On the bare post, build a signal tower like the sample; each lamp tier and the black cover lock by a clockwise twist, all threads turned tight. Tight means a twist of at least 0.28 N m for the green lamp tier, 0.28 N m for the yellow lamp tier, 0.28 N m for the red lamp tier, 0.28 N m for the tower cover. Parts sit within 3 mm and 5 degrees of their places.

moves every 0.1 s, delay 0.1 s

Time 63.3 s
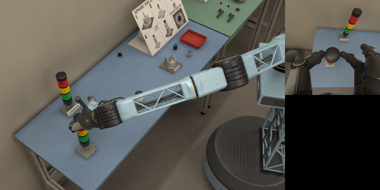C550 R432792469446570546561495579046t500465675i530594676m500534679r470595676e579726471

R501481500t500497500m500503500
R502473499500500500500t500492501i500514493m500508500r500513493
R507460495t500489501i500517491m500510500r500520488
R513451491i500517490m500508500r500521487
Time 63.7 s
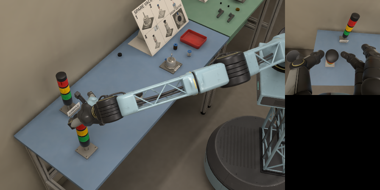C550 R432786469446571546561496579051t500462675i530597675m500537679r470598675e580722471

R518453487i500516489r500516489
R519462485i500514490r500510492
R516473486i500510492r500506495
R512481491r500504496
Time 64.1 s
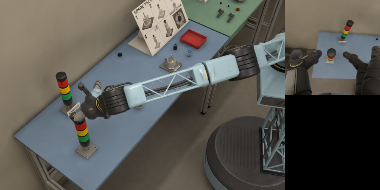C550 R438768464445571545560496580067t500454676i530619662m500544679r470621660e586712470

R506490496
R503496499i500501499
Rr500504496
R500500501r500503497
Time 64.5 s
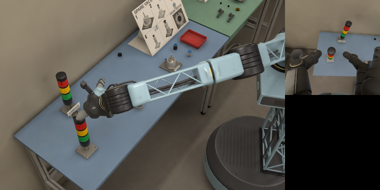C550 R442763461446571545561496579067t500453676i530624657m500544679r470621660e588709469

hold
hold
Rr500503497
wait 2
Rr500503497
hold
Rr500503497
Rr500503497
Rr500503497
hold
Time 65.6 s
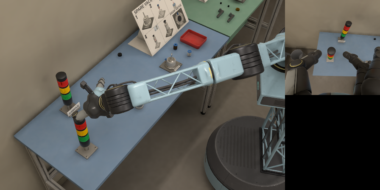C550 R442763461446571545561496579067t500453676i530624657m500544679r470617664e588710469

Rr500505496
Rr500506495
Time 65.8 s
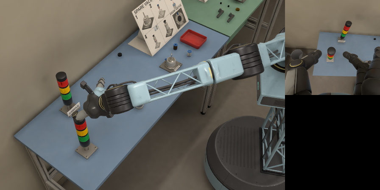C550 R442763461446571545561496579067t500453676i530624657m500544679r470616665e588710469

Rr500505496
Rr500505496
Rr500505496
Rr500505496
hold
hold
hold
Rr500502498
hold
hold
hold
Rr500503497
done
